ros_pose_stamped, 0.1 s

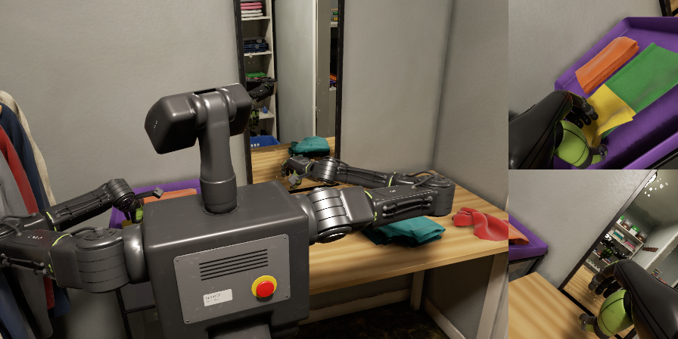R 532 -318 1013, 56 11 -82, 80 15 57, 39, tips 15 20 124, 21 74 125, 4 74 125, -13 75 121, -27 76 109. L 549 188 938, 12 -1 -99, -99 11 -12, 41, tips 15 -19 125, 21 -75 126, 4 -75 125, -13 -76 122, -27 -77 109. Base. Camera -605 88 1580, 89 -22 -40, -27 -96 -6
right_pose: {position: {x: 0.5323, y: -0.3176, z: 1.0130}, orientation: {x: 0.608, y: 0.735, z: 0.234, w: 0.190}}
right_gripper: {position: 0.0394}
right_thumb: {thumb_x: 0.0154, thumb_y: 0.0196, thumb_z: 0.1242}
right_index: {index_x: 0.0209, index_y: 0.0740, index_z: 0.1252}
right_middle: {middle_x: 0.0042, middle_y: 0.0740, middle_z: 0.1252}
right_ring: {ring_x: -0.0126, ring_y: 0.0749, ring_z: 0.1215}
right_little: {little_x: -0.0272, little_y: 0.0763, little_z: 0.1094}
left_pose: {position: {x: 0.5492, y: 0.1880, z: 0.9381}, orientation: {x: -0.664, y: 0.746, z: -0.044, w: 0.040}}
left_gripper: {position: 0.0406}
left_thumb: {thumb_x: 0.0146, thumb_y: -0.0192, thumb_z: 0.1246}
left_index: {index_x: 0.0211, index_y: -0.0750, index_z: 0.1255}
left_middle: {middle_x: 0.0038, middle_y: -0.0746, middle_z: 0.1254}
left_ring: {ring_x: -0.0125, ring_y: -0.0757, ring_z: 0.1217}
left_little: {little_x: -0.0274, little_y: -0.0773, little_z: 0.1091}
base: {forward: 0.0000, left: 0.0000, turn_left: 0.000}

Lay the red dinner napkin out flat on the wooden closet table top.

right_pose: {position: {x: 0.5323, y: -0.3173, z: 1.0134}, orientation: {x: 0.608, y: 0.735, z: 0.234, w: 0.190}}
right_thumb: {thumb_x: 0.0155, thumb_y: 0.0195, thumb_z: 0.1242}
right_index: {index_x: 0.0208, index_y: 0.0732, index_z: 0.1252}
right_middle: {middle_x: 0.0042, middle_y: 0.0741, middle_z: 0.1251}
right_ring: {ring_x: -0.0126, ring_y: 0.0750, ring_z: 0.1215}
right_little: {little_x: -0.0272, little_y: 0.0757, little_z: 0.1094}
left_pose: {position: {x: 0.5493, y: 0.1881, z: 0.9552}, orientation: {x: -0.665, y: 0.743, z: -0.058, w: 0.051}}
left_gripper: {position: 0.0411}
left_thumb: {thumb_x: 0.0147, thumb_y: -0.0192, thumb_z: 0.1246}
left_index: {index_x: 0.0211, index_y: -0.0749, index_z: 0.1255}
left_middle: {middle_x: 0.0039, middle_y: -0.0747, middle_z: 0.1254}
left_ring: {ring_x: -0.0125, ring_y: -0.0755, ring_z: 0.1217}
left_little: {little_x: -0.0274, little_y: -0.0772, little_z: 0.1091}
base: {forward: 0.0001, left: 0.0002, turn_left: 0.000}
